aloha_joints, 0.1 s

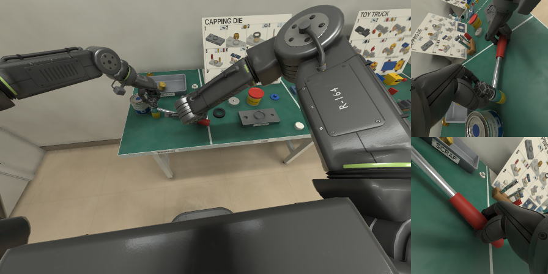R joints 107 8 -128 103 63 -70 126, 514 -20 14, 0 -1 -100, 93 -35 0, 0, tips 13 33 102, 20 46 104, 5 44 104, -9 36 46, -18 35 42. L joints 104 42 -112 87 112 -47 -32, 585 152 99, 7 13 -99, -39 92 9, 16, tips 12 -20 104, 13 -62 105, 6 -37 55, -8 -34 50, -18 -34 45. Torso joints 583. Base. Camera 124 -8 490, 54 -7 -84, -13 -99 0
[1.812, 0.728, -1.956, 1.522, 1.950, -0.819, -0.563, 0.20, 0.012, -0.020, 0.104, 0.013, -0.062, 0.105, 0.006, -0.037, 0.055, -0.008, -0.034, 0.050, -0.018, -0.034, 0.045, 1.868, 0.134, -2.239, 1.798, 1.100, -1.213, 2.195, 0.00, 0.013, 0.033, 0.102, 0.020, 0.046, 0.104, 0.005, 0.044, 0.104, -0.009, 0.036, 0.046, -0.018, 0.035, 0.042, 0.583, 0.000, 0.000, 0.000]

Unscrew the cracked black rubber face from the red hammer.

[1.963, 0.730, -2.159, 1.744, 1.430, -0.645, 0.405, 0.01, 0.014, -0.032, 0.101, 0.014, -0.050, 0.103, 0.006, -0.037, 0.053, -0.009, -0.035, 0.048, -0.018, -0.034, 0.043, 1.867, 0.135, -2.239, 1.800, 1.096, -1.211, 2.199, 0.01, 0.014, 0.042, 0.099, 0.018, 0.038, 0.101, 0.005, 0.041, 0.102, -0.009, 0.036, 0.046, -0.018, 0.035, 0.042, 0.584, 0.000, 0.000, 0.000]
